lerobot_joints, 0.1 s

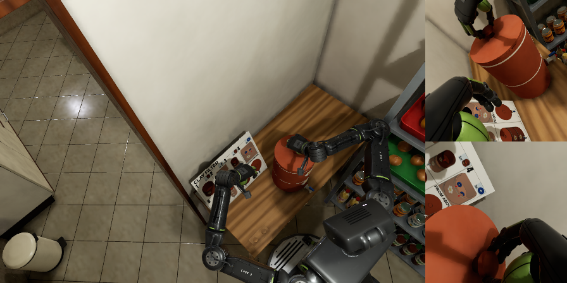R joints 91 59 -77 132 56 -98 49, 436 -256 362, 7 -39 -92, 99 16 1, 26, tips 15 25 124, 25 68 126, 6 63 125, -10 43 56, -22 42 51. L joints 86 29 -69 87 104 -77 -30, 486 26 368, 0 0 -100, -3 100 0, 55, tips 15 -12 125, 24 -82 125, 6 -82 125, -10 -40 66, -21 -39 60. Torso joints 468. Base. Camera 138 343 1645, 42 -24 -88, -67 -73 -13
{"right_j1.pos": 91.4, "right_j2.pos": 59.0, "right_j3.pos": -77.4, "right_j4.pos": 132.2, "right_j5.pos": 56.0, "right_j6.pos": -98.5, "right_j7.pos": 49.5, "right_grip.pos": 27, "right_thumb_x.pos": 14.9, "right_thumb_y.pos": 25.2, "right_thumb_z.pos": 124.0, "right_index_x.pos": 25.1, "right_index_y.pos": 68.4, "right_index_z.pos": 126.0, "right_middle_x.pos": 5.7, "right_middle_y.pos": 63.5, "right_middle_z.pos": 125.1, "right_ring_x.pos": -9.8, "right_ring_y.pos": 42.8, "right_ring_z.pos": 55.8, "right_little_x.pos": -22.1, "right_little_y.pos": 42.3, "right_little_z.pos": 50.7, "left_j1.pos": 85.8, "left_j2.pos": 28.6, "left_j3.pos": -69.1, "left_j4.pos": 87.3, "left_j5.pos": 103.9, "left_j6.pos": -76.6, "left_j7.pos": -30.4, "left_grip.pos": 58, "left_thumb_x.pos": 15.3, "left_thumb_y.pos": -11.7, "left_thumb_z.pos": 124.6, "left_index_x.pos": 23.6, "left_index_y.pos": -81.8, "left_index_z.pos": 125.4, "left_middle_x.pos": 6.4, "left_middle_y.pos": -82.3, "left_middle_z.pos": 125.5, "left_ring_x.pos": -9.6, "left_ring_y.pos": -40.5, "left_ring_z.pos": 66.2, "left_little_x.pos": -21.4, "left_little_y.pos": -38.9, "left_little_z.pos": 59.5, "t1.pos": 468.4, "forward.pos": 0.0, "left.pos": 0.0, "turn_left.pos": 0.0}

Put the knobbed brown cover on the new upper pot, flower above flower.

{"right_j1.pos": 91.3, "right_j2.pos": 58.8, "right_j3.pos": -77.6, "right_j4.pos": 132.0, "right_j5.pos": 56.1, "right_j6.pos": -98.6, "right_j7.pos": 49.5, "right_grip.pos": 14, "right_thumb_x.pos": 15.3, "right_thumb_y.pos": 29.0, "right_thumb_z.pos": 123.2, "right_index_x.pos": 24.8, "right_index_y.pos": 66.1, "right_index_z.pos": 125.5, "right_middle_x.pos": 5.8, "right_middle_y.pos": 62.0, "right_middle_z.pos": 124.7, "right_ring_x.pos": -9.9, "right_ring_y.pos": 42.8, "right_ring_z.pos": 55.7, "right_little_x.pos": -21.9, "right_little_y.pos": 42.3, "right_little_z.pos": 50.7, "left_j1.pos": 85.8, "left_j2.pos": 28.6, "left_j3.pos": -69.1, "left_j4.pos": 87.2, "left_j5.pos": 103.9, "left_j6.pos": -76.6, "left_j7.pos": -30.5, "left_grip.pos": 58, "left_thumb_x.pos": 15.2, "left_thumb_y.pos": -11.8, "left_thumb_z.pos": 124.6, "left_index_x.pos": 23.5, "left_index_y.pos": -81.9, "left_index_z.pos": 125.4, "left_middle_x.pos": 6.4, "left_middle_y.pos": -82.6, "left_middle_z.pos": 125.4, "left_ring_x.pos": -9.7, "left_ring_y.pos": -40.5, "left_ring_z.pos": 66.3, "left_little_x.pos": -21.3, "left_little_y.pos": -38.8, "left_little_z.pos": 59.5, "t1.pos": 468.3, "forward.pos": 0.0, "left.pos": 0.0, "turn_left.pos": 0.0}
